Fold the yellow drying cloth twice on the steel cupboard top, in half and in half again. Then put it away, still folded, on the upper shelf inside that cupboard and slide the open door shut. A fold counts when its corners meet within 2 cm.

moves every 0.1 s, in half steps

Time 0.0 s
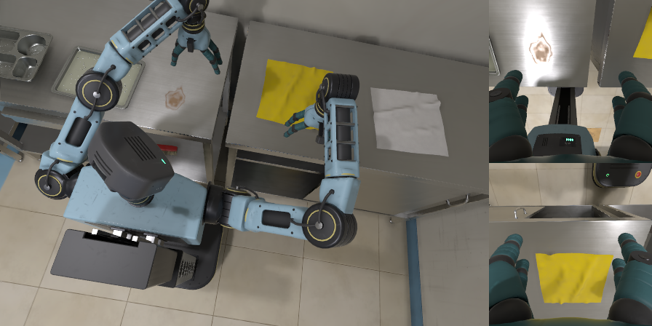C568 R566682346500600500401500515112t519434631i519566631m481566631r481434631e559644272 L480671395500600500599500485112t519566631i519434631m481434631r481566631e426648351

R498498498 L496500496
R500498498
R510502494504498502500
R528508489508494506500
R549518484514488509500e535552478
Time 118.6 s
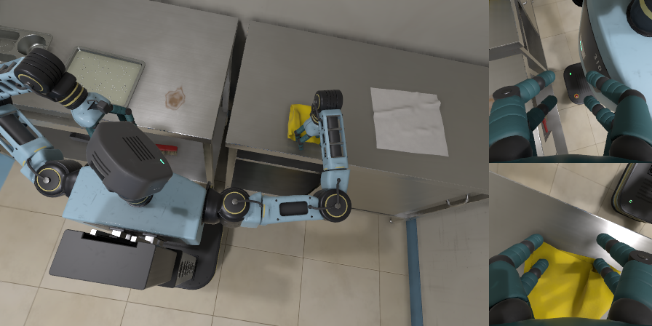C568 R582725360506599487403503477064t518459631i519540631m481540631r481461631e579688292 L438669331553582477459500409036t519526631i519474631m481474631r481526631e347668351

Ri500501500
Rr500497500
hold
Rr500497500
hold
Rm500501500
Rt500494500i500506500m500508500r500491500
R500502498500500500500i500507500m500510500r500489500
R502502498500500498500t500495500m500510500r500489500
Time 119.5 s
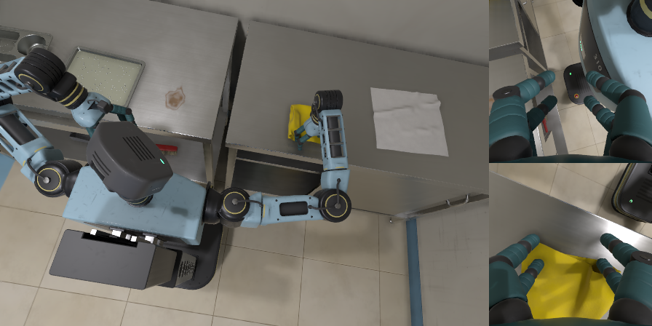C568 R582725360506599487403503477074t518454631i519545631m481544631r481454631e579688292 L438669331553582477459500409036t519526631i519474631m481474631r481526631e347668351

R504502500m500508499r500492499
R506502500m500507499r500494499
R506502500m500506499r500497500
R504502500
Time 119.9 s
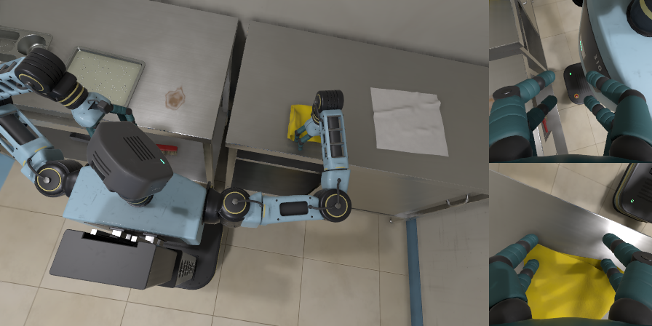C568 R583725360506599487403503477077t518453631i519547631m481550631r481449631e579688292 L438669331553582477459500409036t519526631i519474631m481474631r481526631e347668351

Rm500503500r500500501
Rm500502500r500501500
R500502498m500501500r500501500
Rm500500501r500501500
R500502498m500499500r500502500
hold
Rm500498500r500502500
Rm500497501r500502500
R500500498r500503500
R500490498m500496501
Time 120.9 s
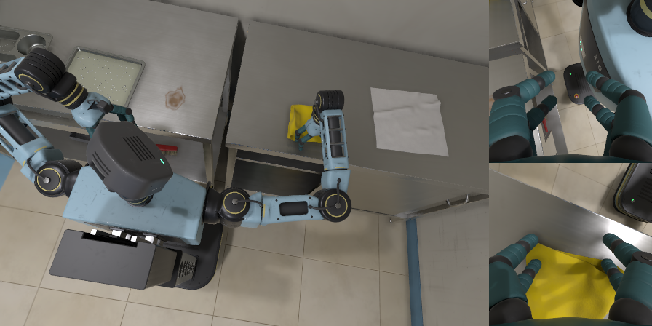C568 R583725360506599487403503477077t518453631i519547631m481549631r481452631e579688292 L438669331553582477459500409036t519526631i519474631m481474631r481526631e347668351

R500478500500502500500
R500464506502506502500m500496501
R503456516506514502500m500499500
R505460530512524503500r500500501
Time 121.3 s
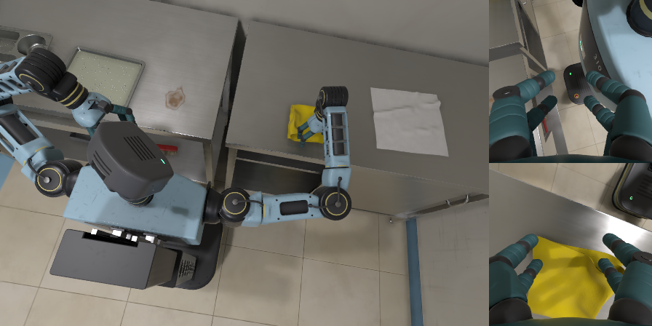C568 R584720361505599489402503481077t518453631i519547631m481546632r481454631e579688294 L438669331553582477459500409036t519526631i519474631m481474631r481526631e347668351

R510470544516532503500r500499500
R512478549520538505500
R512484547518536505500m500501500
R510488534514526505500
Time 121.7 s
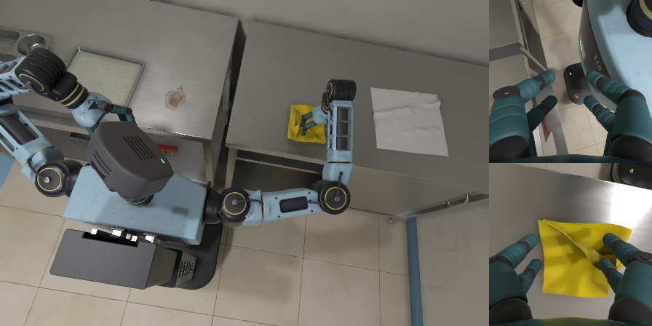C568 R586717369501600497400501500077t518453631i519547631m481546631r481453631e579687298 L438669331553582477459500409036t519526631i519474631m481474631r481526631e347668351

hold
hold
hold
R498498498
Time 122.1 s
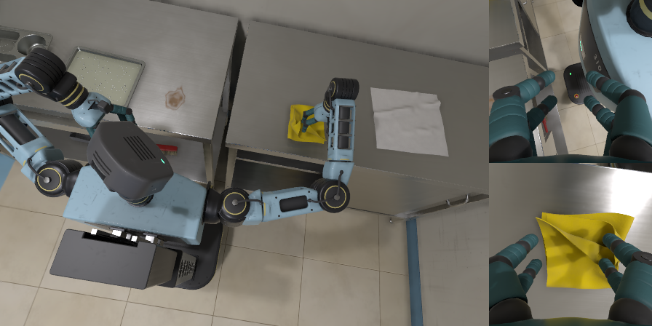C568 R586716371499600500400499504077t518453631i519547631m481547632r481453631e579687299 L438669331553582477459500409036t519526631i519474631m481474631r481526631e347668351

hold
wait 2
R495502486
R495504472
R492506460
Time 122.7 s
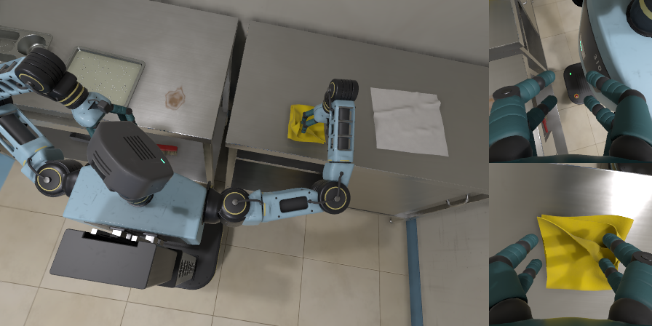C568 R586716369499600500400499504077t518453631i519547631m481547632r481453631e579687298 L438669331553582477459500409036t519526631i519474631m481474631r481526631e347668351

R492506456
R490506454500502500500
R490506452
R488504451
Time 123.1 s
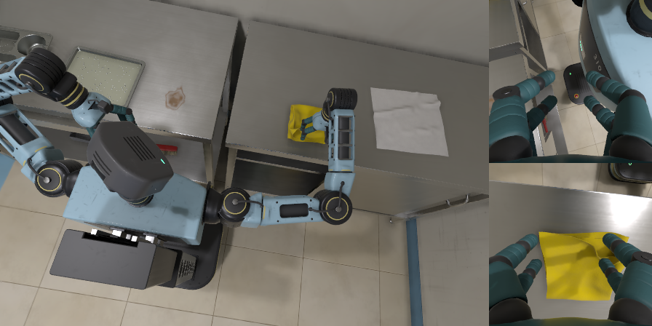C568 R585718363500600500400500505077t518453631i519547631m481547632r481453631e580687290 L438669331553582477459500409036t519526631i519474631m481474631r481526631e347668351

R488502451
R488498453
R488498455
R490498466
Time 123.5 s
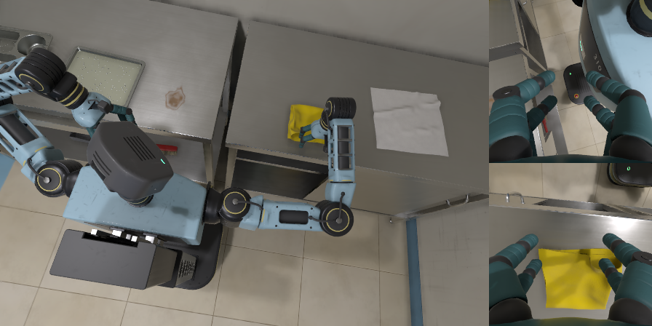C568 R583718355500600501400500505077t518453631i519547631m481547632r481453631e579687283 L438669331553582477459500409036t519526631i519474631m481474631r481526631e347668351

hold
hold
hold
hold
hold
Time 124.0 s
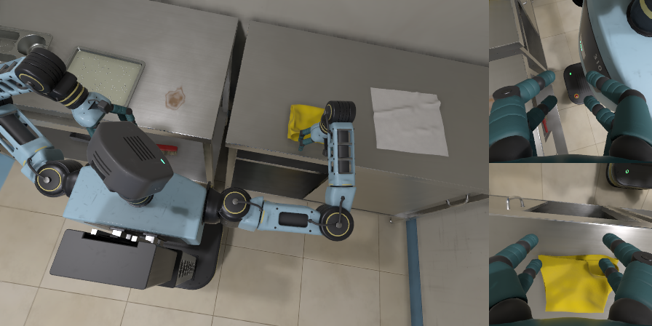C568 R583718353500600500400500505077t518453631i519547631m481547632r481453631e579687280 L438669331553582477459500409036t519526631i519474631m481474631r481526631e347668351

R502492500t500506500i500494500m500495500r500507500
R506484506t500512500i500488500m500489500r500513500
R511478518t500512500
R513476529t500512500i500488500m500489500r500512500
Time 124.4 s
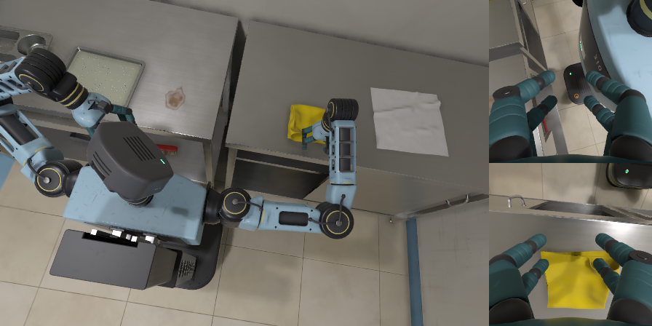C568 R584716355499600500400499505056t518465631i519537631m481538632r481464631e579687282 L438669331553582477459500409036t519526631i519474631m481474631r481526631e347668351

R514482541t500505500i500495500m500490500r500505500
R510488552t500505500i500495500m500495500r500505500
R507496558t500501500i500499500m500499500r500501500
R505498560500502498500t500505499i500493499m500494499r500507499
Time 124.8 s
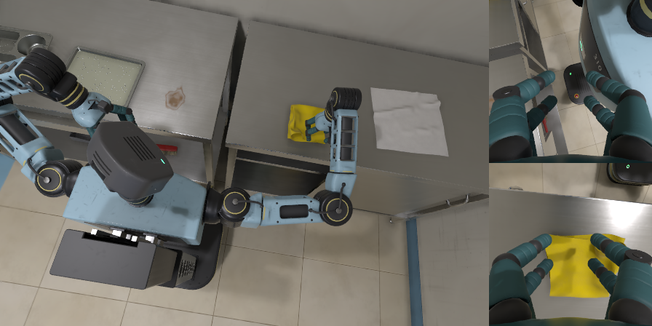C568 R586714363499600500400499505046t518470631i519532631m481532632r481468631e579687291 L438669331553582477460500409036t519526631i519474631m481474631r481526631e347668351

R501504560t500501500i500497500m500498500r500503500
R497508558t500504499i500494499m500493498r500506499e493498554
R494520550t500499500i500501500m500501500r500499500e492498542
R494530538i500501500m500501500
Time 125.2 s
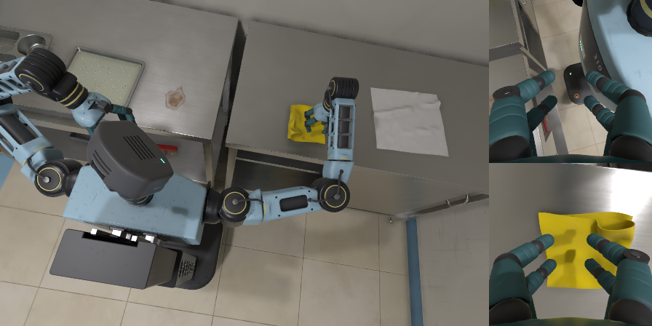C568 R586716372499600499400499506039t519472631i519528631m481527631r481472630e579687300 L438669331553582477459500409036t519526631i519474631m481474631r481526631e347668351

R495542524r500498501
R497544512
R498542502
R500534498
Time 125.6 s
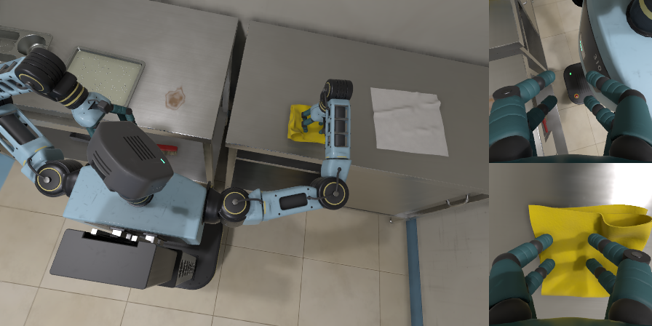C568 R586723374500600499400500506041t519471631i519529631m481529631r481471631e578688301 L438669331553582477459500409036t519526631i519474631m481474631r481526631e347668351

hold
R498510498
hold
hold
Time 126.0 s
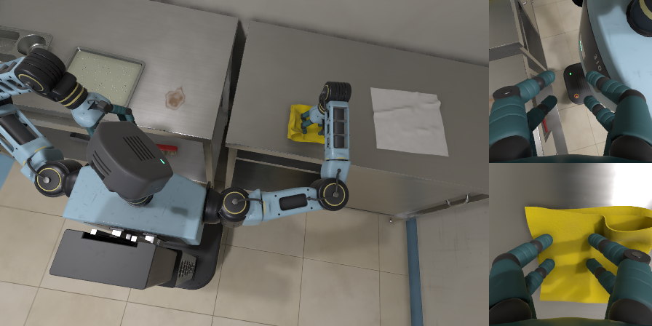C568 R586725374500600500400500506041t519471631i519529631m481529631r481470631e579689300 L438669331553582477459500409036t519526631i519474631m481474631r481526631e347668351

hold
R498504498t500504500i500495500m500495500r500505500
hold
Rt500504500m500495500r500505500
Rt500504500i500495500m500495500r500505500
Rt500504500i500495500m500495500r500505500
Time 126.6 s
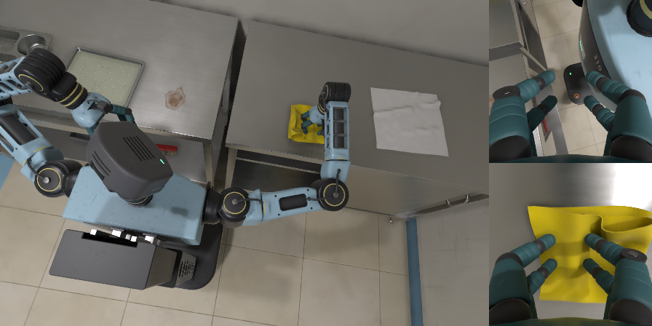C568 R586725374500600500400500506033t519475631i519524631m481524631r481474631e579689300 L438669331553582477459500409036t519526631i519474631m481474631r481526631e347668351

Rt500504500m500495500r500505500
Rt500504500i500495500m500495500r500505500
Rt500504500i500495500m500495500r500505500
Rt500504500i500495500m500495500r500505500
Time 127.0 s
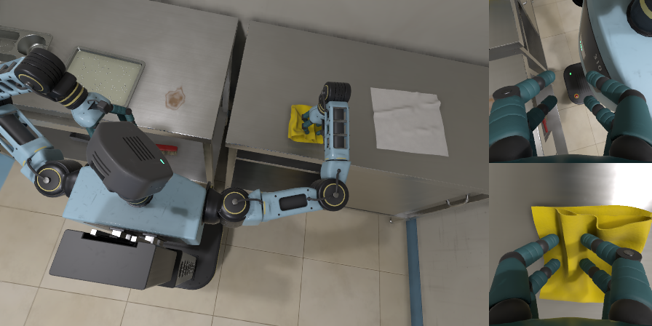C568 R586725374500600500400500506024t519479631i519519631m481519631r481479631e579689300 L438669331553582477459500409036t519526631i519474631m481474631r481526631e347668351

Rt500504500i500495500m500495500r500505500
Rt500504500i500495500m500495500r500505500
Rt500504500i500495500m500494500r500505500
Rt500499500i500495500m500494500r500502500
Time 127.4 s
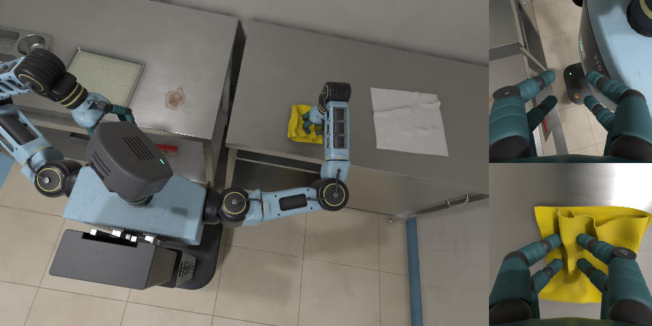C568 R586725374500600500400500506015t519483631i519514631m481515632r481482631e579689300 L438669331553582477459500409036t519526631i519474631m481474631r481526631e347668351

Ri500495500m500494499r500499500
R500506500i500495500m500493499r500499500
R500506500500500500500i500494500m500493499
Ri500494500
Ri500494500m500494500
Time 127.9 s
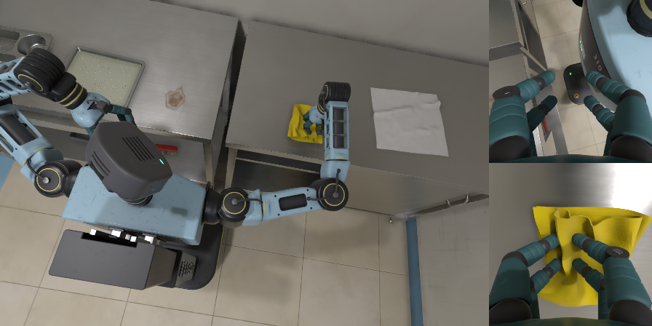C568 R585725374500600500400500506012t519481631i519509632m481509631r481481631e579689300 L437669331553582477459500409036t519526631i519474631m481474631r481526631e347668351

Ri500493499m500494500
Ri500493499m500494500
Rm500493499
Rt500505498i500491495m500491495r500509497
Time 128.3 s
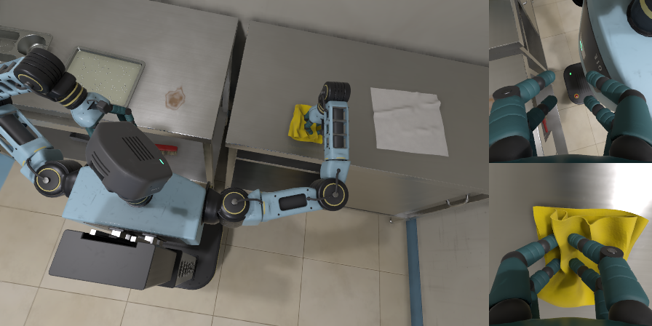C568 R585725374500600500400500506007t518480631i519504632m481505632r481481631e579689300 L437669331553582477459500409036t519526631i519474631m481474631r481526631e347668351

Rt500513496i500481489m500481489r500521492
Rt500520492i500473481m500473481r500531485
Ri500474482r500530485
R500504498
hold
R500500498500500500500
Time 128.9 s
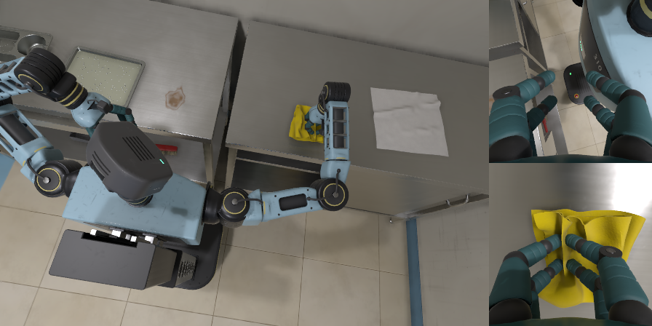C568 R586725374501600500400501506000t518484630i519501630m481501630r481484630e579689300 L438669331553582477459500409036t519526631i519474631m481474631r481526631e347668351

hold
hold
hold
hold
R500498498
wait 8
Rt500515494i500478485m500479485r500525487
R498504498t500503498i500497495m500497495r500511495
